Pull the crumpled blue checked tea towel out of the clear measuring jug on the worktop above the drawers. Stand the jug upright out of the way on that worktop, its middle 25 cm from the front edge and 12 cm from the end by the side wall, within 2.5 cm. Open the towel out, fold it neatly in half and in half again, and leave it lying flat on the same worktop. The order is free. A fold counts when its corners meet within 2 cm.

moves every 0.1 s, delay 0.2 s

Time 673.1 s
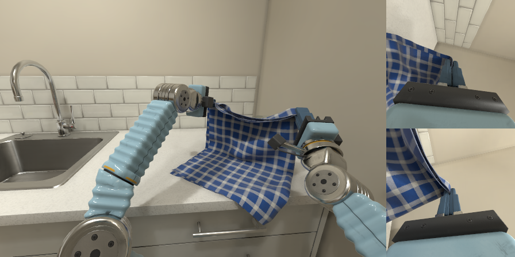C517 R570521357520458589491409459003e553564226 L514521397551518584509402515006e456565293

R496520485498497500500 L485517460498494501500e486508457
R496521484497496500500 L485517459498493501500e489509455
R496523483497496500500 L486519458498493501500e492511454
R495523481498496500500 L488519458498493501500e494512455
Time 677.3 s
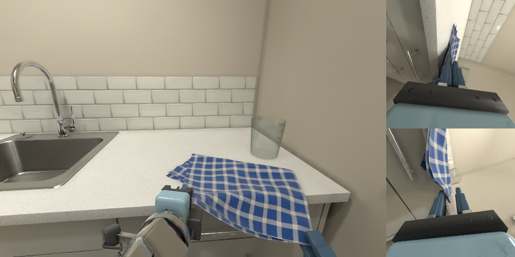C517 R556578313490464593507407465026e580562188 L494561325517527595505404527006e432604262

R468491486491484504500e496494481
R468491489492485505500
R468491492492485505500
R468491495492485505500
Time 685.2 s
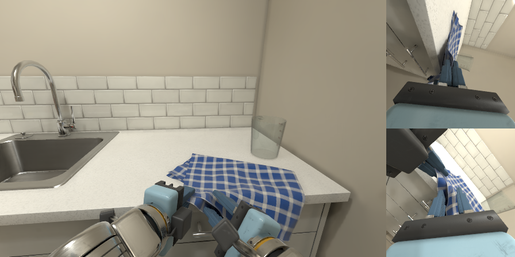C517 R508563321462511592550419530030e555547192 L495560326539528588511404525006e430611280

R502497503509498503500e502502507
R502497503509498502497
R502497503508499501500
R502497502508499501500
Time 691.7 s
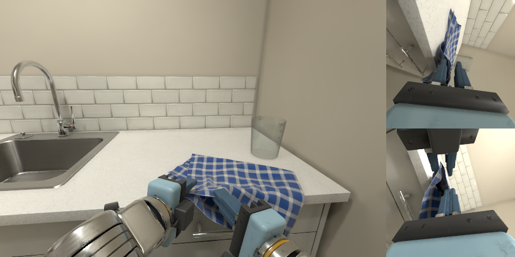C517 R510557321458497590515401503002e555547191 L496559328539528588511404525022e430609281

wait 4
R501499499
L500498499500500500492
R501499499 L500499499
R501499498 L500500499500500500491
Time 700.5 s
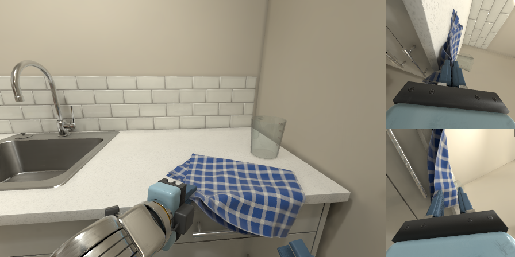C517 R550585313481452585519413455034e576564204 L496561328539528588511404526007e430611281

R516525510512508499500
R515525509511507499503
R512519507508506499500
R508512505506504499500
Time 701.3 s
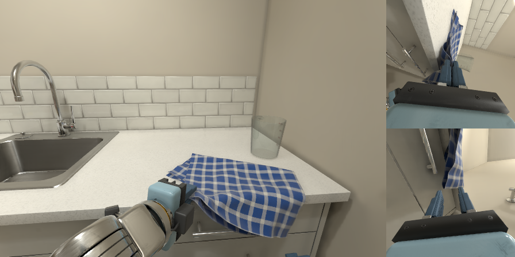C517 R559600319491433574508426434038e583584221 L496561328539528588511404526007e430611281

hold
R499500501502500502504
R498501502504500503500
R496503504507500506500
R496504504509500507500
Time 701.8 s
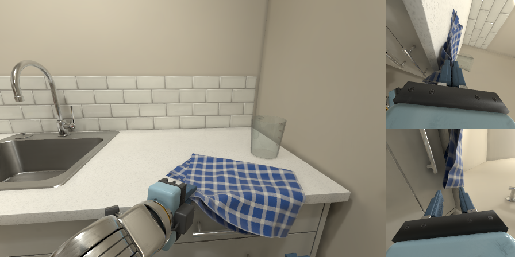C517 R559601320492431572510427432042e583586222 L496561328539528588511404526007e430611281

R496506505510499508500
R496505505511499508500
R496501505511499508500
R498498505511499506500
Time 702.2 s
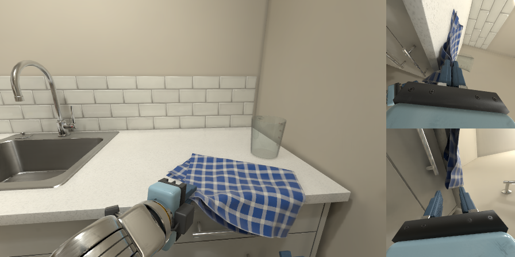C517 R557603322499422562518438423042e582597230 L496561328539528588511404526007e430611281

R499495504510499505500
R499493504509499505500
R499491503508499504500e497515508
R500490504507499503500e499516506
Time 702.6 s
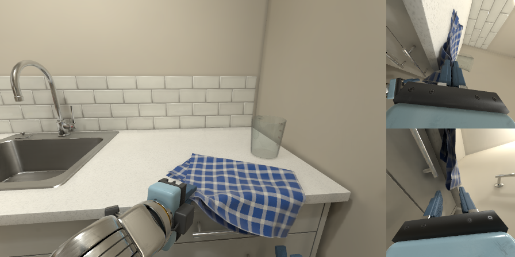C517 R557602324505414551523451416042e579604236 L496561328539528588511404526007e430611281

R502489504505499502500
R501487504503499501500
R500486504502500501500
R501486505
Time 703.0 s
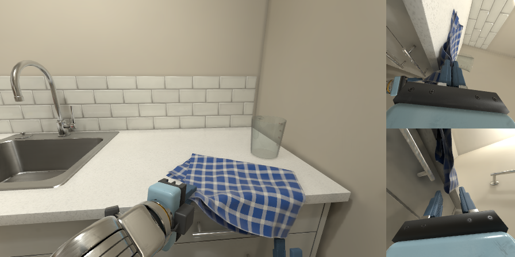C517 R557598326507411544526459413042e579608237 L496561328539528588511404526007e430611281

R501486505501500501500
R502486504502500500500
R501489503
R500492502
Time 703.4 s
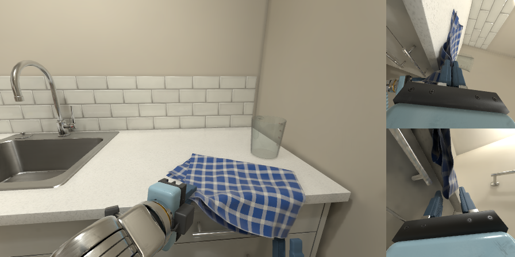C517 R558593329508410542526461412042e577607238 L496561328539528588511404526007e430611281

hold
hold
hold
R500499499500500500460
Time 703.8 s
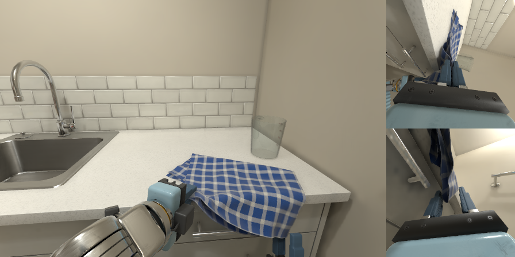C517 R558591329508410542526461412042e577606238 L496561328539528588511404526007e430611281

R500499499500500500460
R500498499500500500468
hold
hold
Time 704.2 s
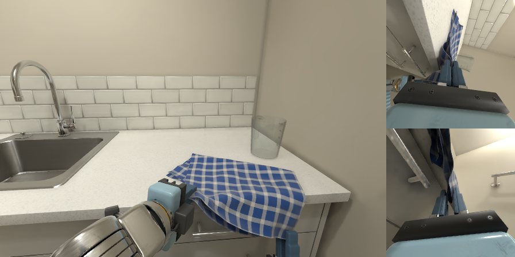C517 R558591329508410542526461412006e577606238 L496561328539528588511404526007e430611281

R500499500
hold
hold
R499498501
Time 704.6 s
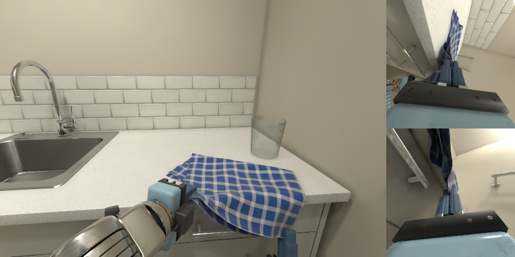C517 R558591329508410542526461412006e577606238 L496561328539528588511404526007e430611281

hold
R499499501
R500499500
hold
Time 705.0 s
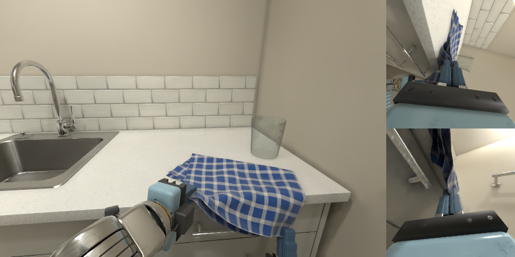C517 R557591330508410542526461412006e577606239 L496561328539528588511404526007e430611281

hold
R501496498498501500500
R501493497495502500500
R502490495491502499500
R502489494489502498500
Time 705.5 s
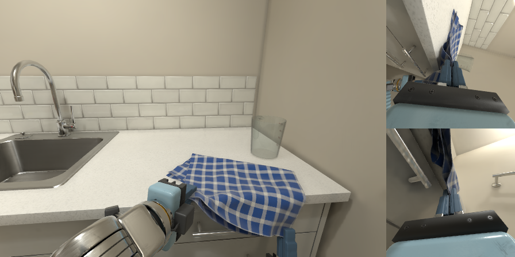C517 R558590330509411545525458413006e578605237 L496561328539528588511404526007e430611281

R503488493488502497500
R502488493488502497500
R503487493487502496500
R503486494487502496500
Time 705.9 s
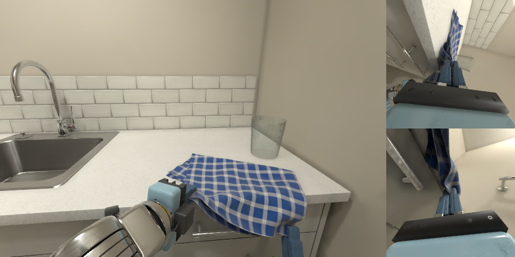C517 R559586327507419558521444420006e582594229 L496561328539528588511404525007e430611281

R503484494487503496500
R502483494487503496500
R502482494486503495500
R503482495486503494500
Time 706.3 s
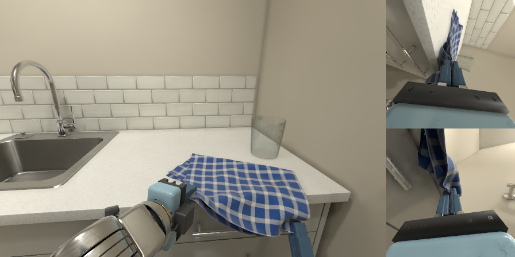C517 R560581325506431572514429431006e583582218 L496561328539528588511404525007e430611281

R503481494486503494500
R502482494486503495500
R502484495488502496500
R502488496491501496500
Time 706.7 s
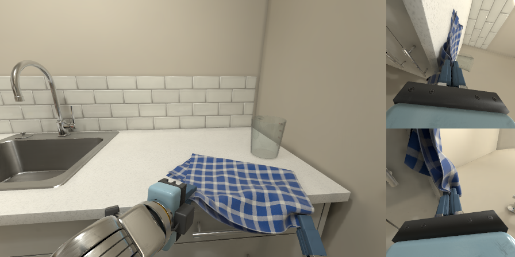C517 R561574323504446584506416445006e580569206 L496561328539528588511404525007e430611281

R501493497495501497500
hold
R500498499499500500500
hold
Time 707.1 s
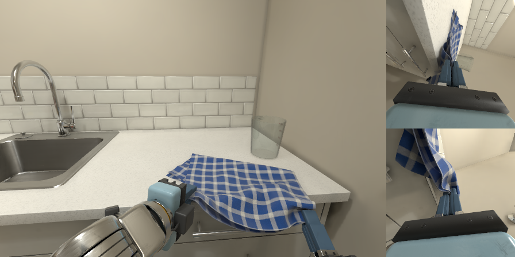C517 R561571322503453588502412453006e577563201 L496561328539528588511404526007e430611281

R500498499
hold
L500498499
R500495499 L499495501501500500500
R500490499501501500500 L499491502
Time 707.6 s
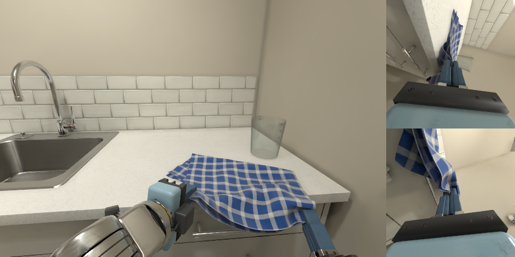C517 R561571322503454588502412453006e577563201 L496561328539528588511404526007e430611281

R499484499 L498486504502500499500
R498478499501501499500 L498481506
R498472499501502499500 L497475509503499499500
R498468499501503499500 L497471510504499499500
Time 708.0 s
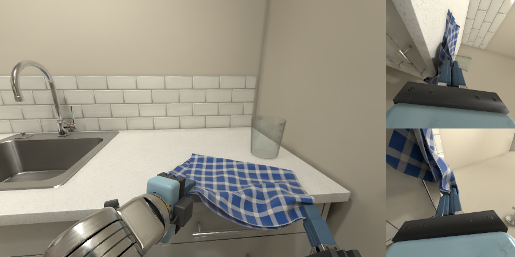C517 R561565322504453588501412453006e575561199 L495556330539526588510403524007e430608282

R498466498501503499500e485486493 L496470510504499498500
R498466498501502499500e485487493 L496469511504499498500
R498465498502502499500 L496467510504499498500
R498463497502503499500 L496465509505499498500e507482508
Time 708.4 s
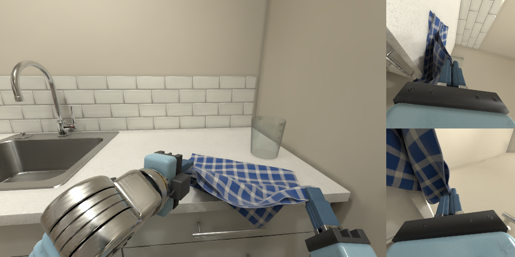C517 R560553322506451587498413451006e570556196 L494545334539521590508402520007e432601284

R497459496503503499500 L496463507506499498500
R497457495504502499500 L495461505506499497500
R497455493504502499500 L495457503507499497500
R497452492505502499500 L495454501508499497500
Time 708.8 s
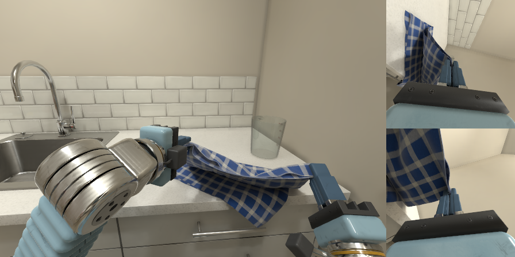C517 R559537321508448585495415448006e565553194 L492530338538514591505401513007e435594286

R496450492505502499500 L495453500509499497500
R497451492506502500500 L495453500509498496500
R496451492506502500500 L495453501509498496500e511480504
R496452492506503500500 L495453500509499497500
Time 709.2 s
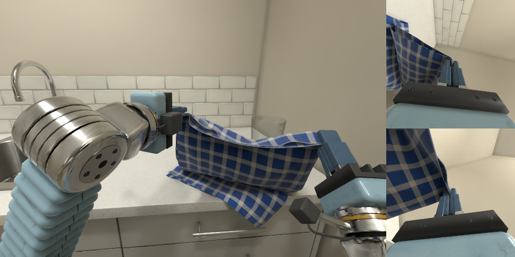C517 R558518319510442581493418443006e560550192 L490512339538503593501400503007e439585286

R496453491505503499500 L495455499509499497500
R497454490505502499500 L496456498509498497500
R497456489505501499500 L497458496508498497500
R497457490505501499500 L498459495508499497500
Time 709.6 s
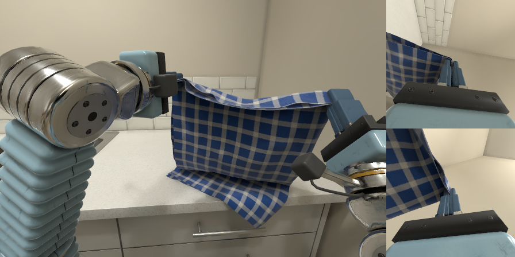C517 R556500316512437576490423437003e556548192 L488495339536491593497400492007e445576287

R497460489505501499500 L498462493507499497500
R497461489505501499500 L499462492507499497500
R497460488506501499500 L499462492507499497500e517482500
R496460488506501499500 L499462492508499497500
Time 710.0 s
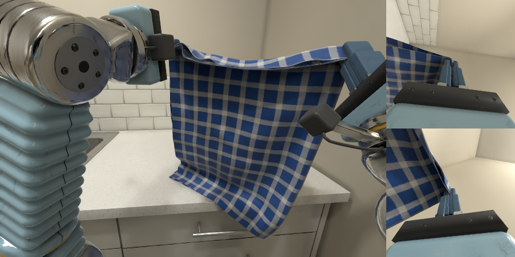C517 R555484312512432572488427433003e554547194 L487480337534482592493402483007e451568285

R496461489505501499500 L498463493508498497500
R497462489505501500500 L498463492507498498500
R498465490504501500500 L499466492506499498500
R498471491504501499500 L499471494506499498500
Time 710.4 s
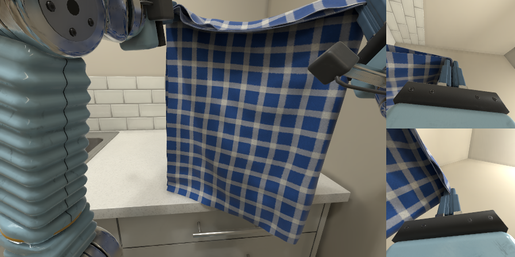C517 R553468308512427567487432428003e550547198 L487465335532472591491404474007e459560284

R498479493 L499479495505499498500
R498486495502500500500 L499485496
R499492497
R500496498501500500500
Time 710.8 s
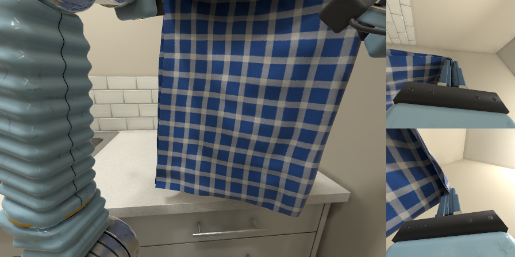C517 R553459306512424564486435426003e548548202 L486457333531467589489406469007e465556283

L500498499501500500500
hold
R500498498
hold
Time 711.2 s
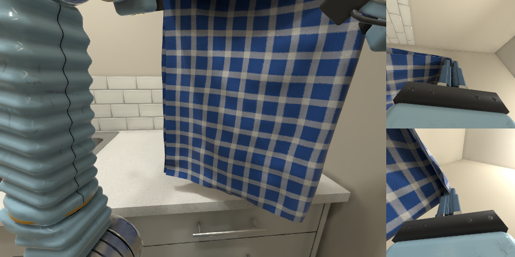C517 R553459306512424564486435425003e548548202 L486456333531466589489406468007e465555283

hold
hold
hold
hold
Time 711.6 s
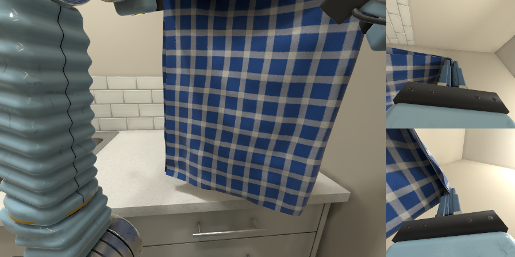C517 R553458306512424564486435425003e548548202 L486456333531466589489406468007e465555283

hold
hold
hold
hold
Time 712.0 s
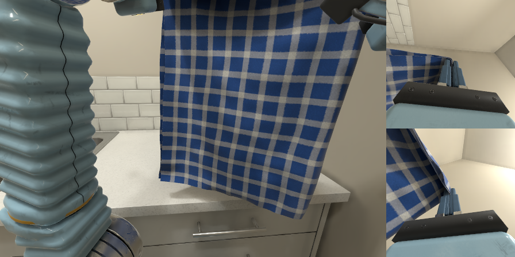C517 R553458306512424564486435425003e548548202 L486456333531466589489406468007e465555283

hold
hold
hold
hold
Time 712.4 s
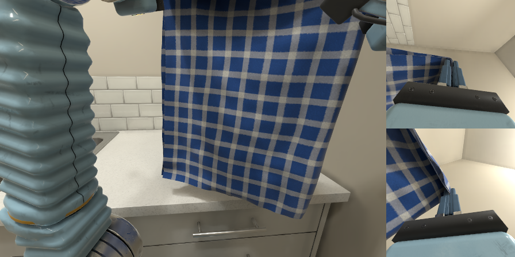C517 R553458306512424564486435425003e548548202 L486456333531466589489406468007e465555283

hold
hold
hold
hold
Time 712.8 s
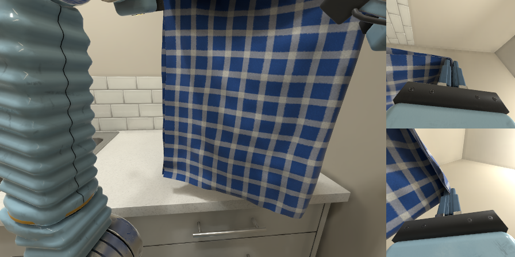C517 R553458306512424564486435425003e548548202 L486456333531466589489406468007e465555283

hold
hold
hold
hold
hold
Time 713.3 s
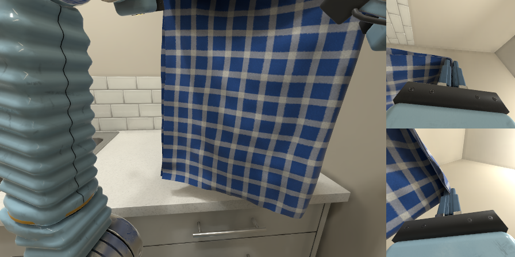C517 R553458306512424564486435425003e548548202 L486456333531466589489406468007e465555283

hold
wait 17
R499500498 L500499498
R499501497 L500501498
R499502495501499500500 L500504497
